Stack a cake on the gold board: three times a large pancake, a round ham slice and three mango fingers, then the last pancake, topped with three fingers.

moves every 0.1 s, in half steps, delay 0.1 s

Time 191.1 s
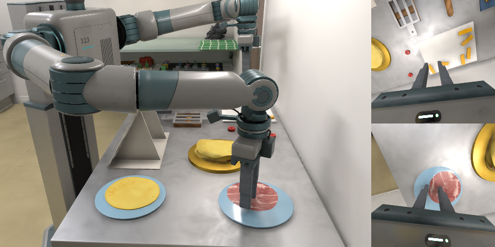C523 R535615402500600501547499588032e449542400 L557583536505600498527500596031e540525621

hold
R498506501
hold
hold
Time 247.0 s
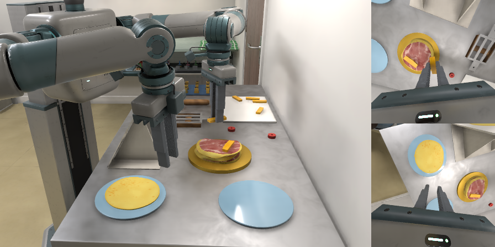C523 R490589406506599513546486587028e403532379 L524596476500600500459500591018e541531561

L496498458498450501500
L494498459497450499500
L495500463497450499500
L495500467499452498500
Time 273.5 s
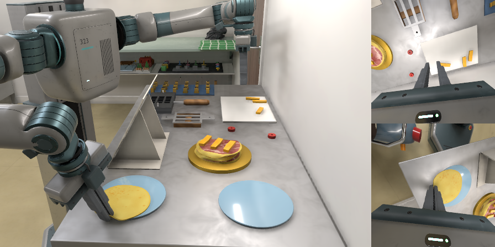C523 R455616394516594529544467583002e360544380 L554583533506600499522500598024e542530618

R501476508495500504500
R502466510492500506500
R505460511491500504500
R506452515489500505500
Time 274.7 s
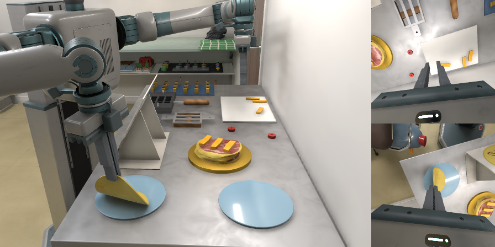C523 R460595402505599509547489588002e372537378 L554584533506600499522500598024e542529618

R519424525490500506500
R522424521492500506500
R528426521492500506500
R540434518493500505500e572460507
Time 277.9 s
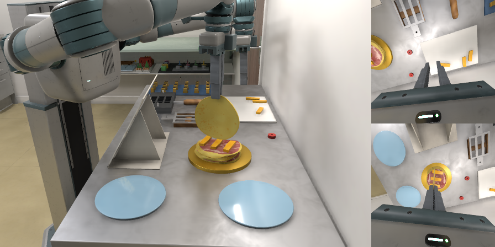C523 R522570458500600500547500588002e453516407 L554584533506600499522500598024e542529618

R537506571
R533508569
R530508561
R524506551
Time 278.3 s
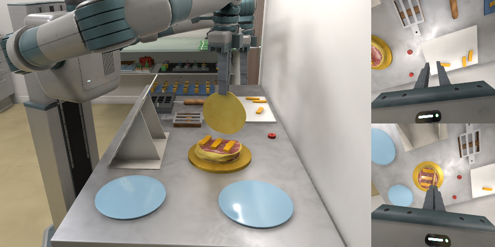C523 R528572470500600500547500588002e463516417 L554584533506600499522500598024e542529618

R519504540
R512504529
R507502521
R503500512
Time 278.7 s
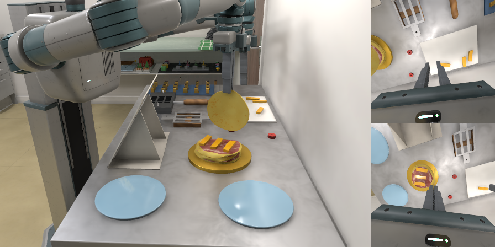C523 R531573476500600500547500588002e466516422 L554584533506600499522500598024e542529618

hold
hold
hold
hold
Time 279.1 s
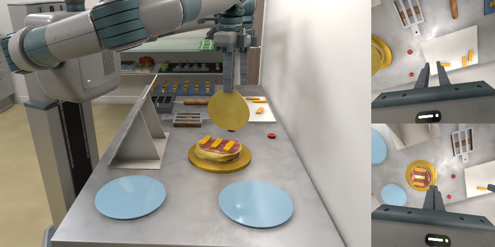C523 R532573477500600500547500588002e467516422 L554584533506600499522500598024e542529618

hold
hold
hold
hold
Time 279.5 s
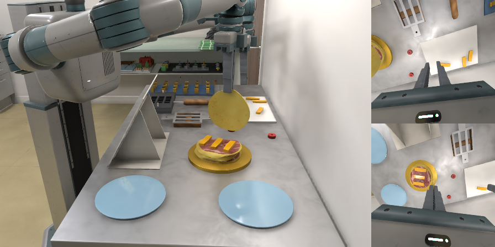C523 R532573477500600500547500588002e467516422 L554584533506600499522500598024e542529618

hold
hold
hold
hold
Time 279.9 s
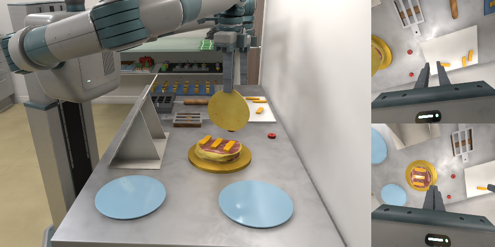C523 R532573477500600500547500588002e467516422 L554584533506600499522500598024e542529618

hold
hold
hold
hold
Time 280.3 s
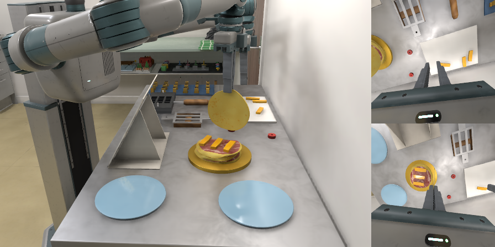C523 R532573477500600500547500588002e467516422 L554584533506600499522500598024e542529618

R495500498
R494502496
R493506494
R492510490
R489514489
R487516486
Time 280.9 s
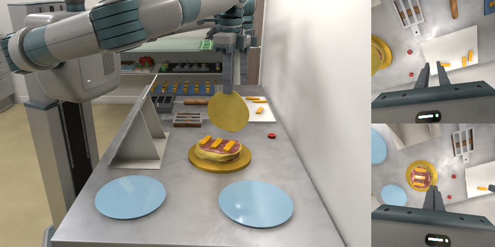C523 R531574476500600500547500588002e466517421 L554584533506600499522500598024e542529618

R488518488
R490520487
R491522489
R491522489
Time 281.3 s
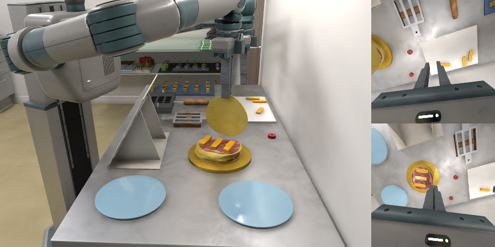C523 R530577474500600500547500588002e465518419 L554584533506600499522500598024e542529618

R487518486
R486512482
R484510478
R485510476
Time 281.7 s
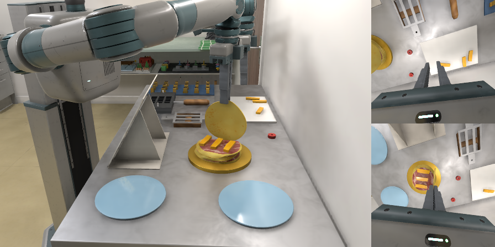C523 R529580472500600500547500588002e464520417 L554584533506600499522500598024e542529618

R486510478
R486512478502500499500
R487512479504500498500
R487514479
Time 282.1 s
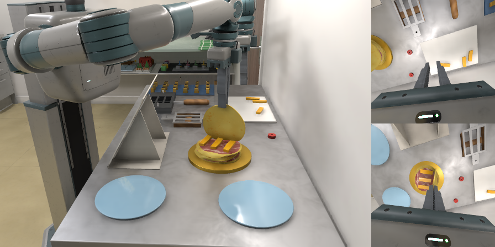C523 R527582469500600500547500588002e462522414 L554584533506600499522500598024e542529618

R488512481504500498500e483508481
R489510483
R490508487502500499500
R492506490
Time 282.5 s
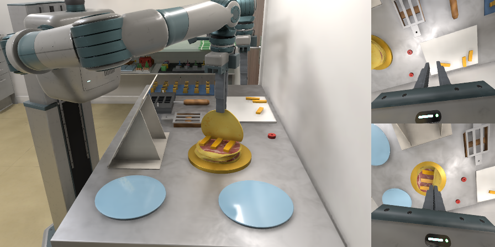C523 R525584466501600502547498588002e459523411 L554584533506600499522500598024e542529618

R493502494502500499500
hold
R497498499
hold
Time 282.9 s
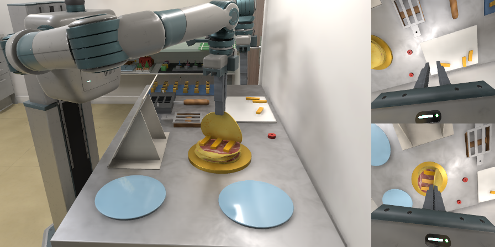C523 R525585464501600503547497588002e457524409 L554584533506600499522500598024e542529618

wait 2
R497500497
R494502496501500497500
R492506492
R492508490503500497500
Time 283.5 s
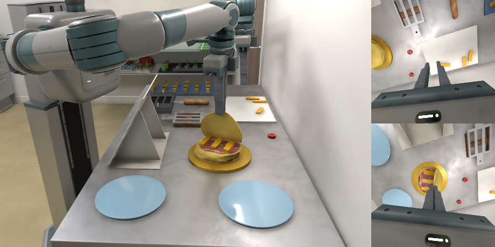C523 R525585464501600503547496588002e457524409 L554584533506600499522500598024e542529618

R490512487504500498500
R489514485506500498500
R488516481506500498500
R488518481507500497500
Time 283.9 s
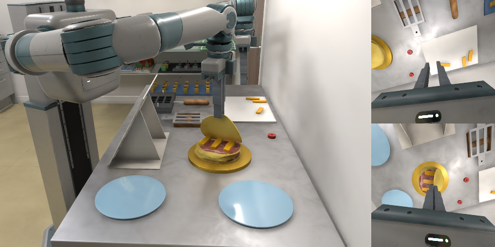C523 R523587462503600505547494588002e454526406 L554584533506600499522500598024e542529618

R487520479507500497500
R487520479508500494500
R487522479508500494500
R487522479510500494500
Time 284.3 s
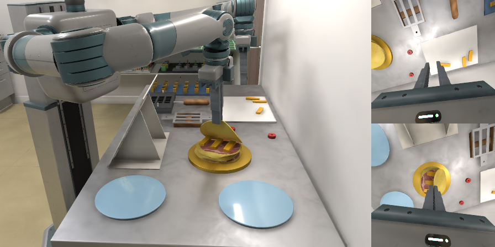C523 R522590459504600509547490588002e451529402 L554584533506600499522500598024e542529618

R487522479510500494500
R487520479510500494500
R487520479511500495500
R488520481513500495500
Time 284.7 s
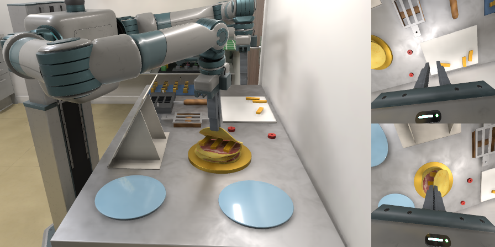C523 R520594456508599514546484587002e446533398 L554584533506600499522500598024e542529618

R488520481513500495500
R488522481510500494500
R487522479510500494500
R488522481510500494500
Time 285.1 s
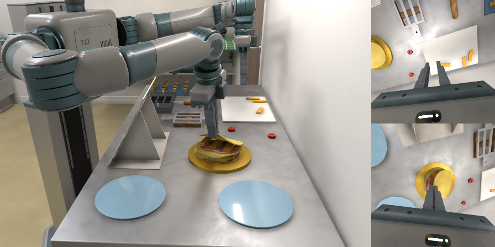C523 R519597453511597521546477586002e440538394 L554584533506600499522500598024e542529618

R489520483509500496500
R489516485509500496500
R491512489
R492508492505500496500
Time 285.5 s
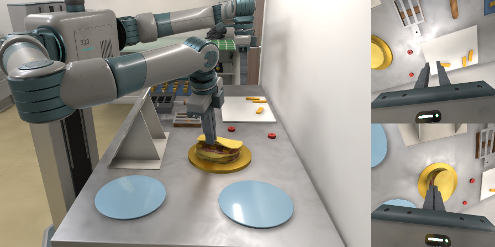C523 R517601450513596526545471584002e434542390 L554584533506600499522500598024e542529618

hold
hold
R498500501500500500500
hold
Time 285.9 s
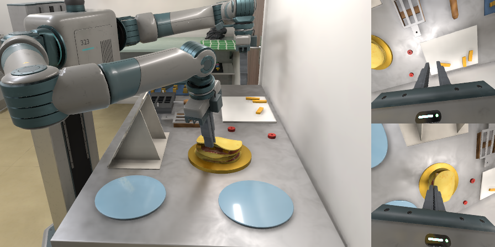C523 R517602449515595528544469584002e433543389 L554584533506600499522500598024e542529618

hold
R498498501
R498498501500500500526
hold
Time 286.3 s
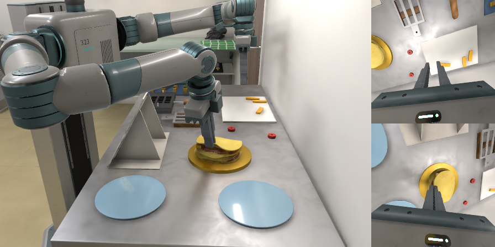C523 R517602449514595527544469584003e433543389 L554584533506600499522500598024e542529618

hold
hold
R497496499
R497494499
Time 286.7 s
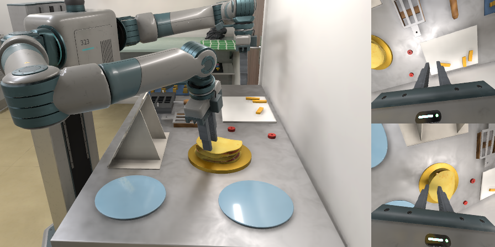C523 R517602449514595527544469584028e433543389 L554584533506600499522500598024e542529618

R497490497
R496484495
R492480492
R490474487
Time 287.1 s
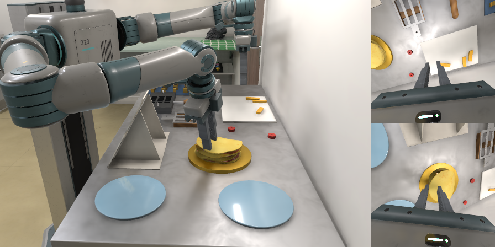C523 R516601449514595527544469584028e432542389 L554584533506600499522500598024e542529618

R489470483498500501500
R484468477494500502500
R482466473493500503500
R482468473491500504500
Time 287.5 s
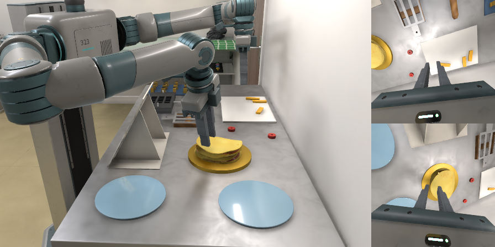C523 R515596445514596526545471585028e431540388 L554584533506600499522500598024e542529618

R485472474493500505500
R487478479495500504500
R491486484495500504500e500486500
R494490492496500502500
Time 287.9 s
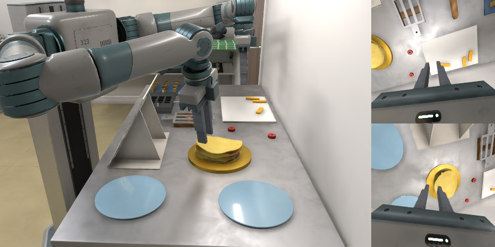C523 R513593442512597523545474585028e430537388 L554584533506600499522500598024e542529618

hold
hold
hold
hold
R492496492500500500522
